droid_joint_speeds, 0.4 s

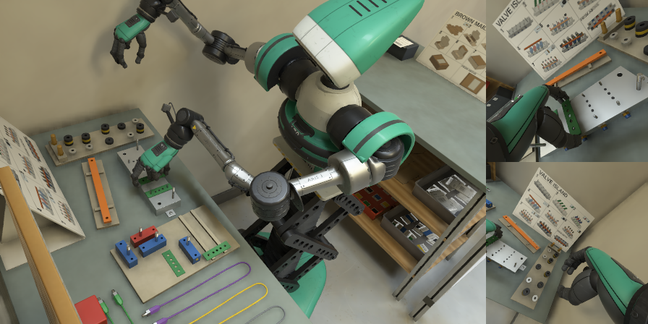R joints 28 67 18 110 73 -98 7, 447 -428 1123, 1 1 -100, 99 10 1, 30, tips 15 24 124, 24 69 125, 6 69 125, -10 40 66, -21 39 59. L joints 78 -4 -86 81 34 -92 89, 481 -159 897, 0 0 -100, -99 -11 0, 77, tips 15 -2 124, 24 -94 126, 7 -94 125, -10 -41 59, -21 -41 53. Torso joints 260. Base. Camera 800 638 1801, -46 -57 -68, -85 50 16

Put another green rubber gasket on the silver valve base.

[0.00, 0.00, 0.00, 0.00, 0.00, 0.00, 0.00, 0.69, 0.000, 0.000, 0.000, 0.000, 0.000, 0.000, 0.000, 0.000, 0.000, 0.000, 0.000, 0.000, 0.000, 0.000, 0.000, -0.03, -0.01, -0.02, -0.03, -0.03, 0.03, 0.01, 0.35, 0.000, 0.000, 0.000, 0.000, 0.000, 0.000, 0.000, 0.000, 0.000, 0.000, 0.000, 0.000, 0.000, 0.000, 0.000, 0.000, 0.000, 0.000, 0.000]
